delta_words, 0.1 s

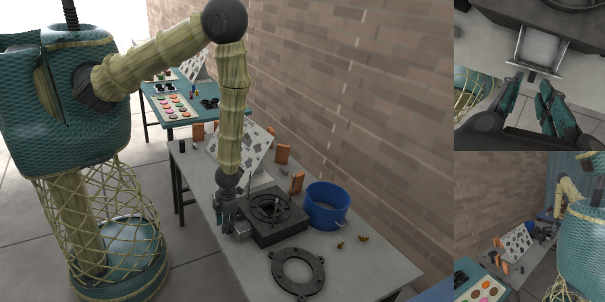R 23 814 752, 0 100 1, 47 0 -88, 34. Base. Camera 892, 2 54 84, 100 -3 0

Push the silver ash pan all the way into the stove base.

R right 6 down 22 away 4 tipaway 0 B500500500
